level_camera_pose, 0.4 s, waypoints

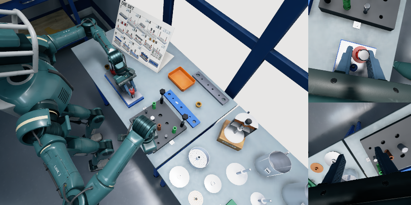R -28 752 206, 0 100 0, -38 0 93, 62. L -120 862 537, 32 86 -40, -78 0 -63, 29. Base. Camera 1808, 0 88 48, 100 -1 0
R493688302500600500462500593062 L470715384532586460422500437029 B500500500

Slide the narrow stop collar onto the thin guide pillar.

L470726384532586460422500437000
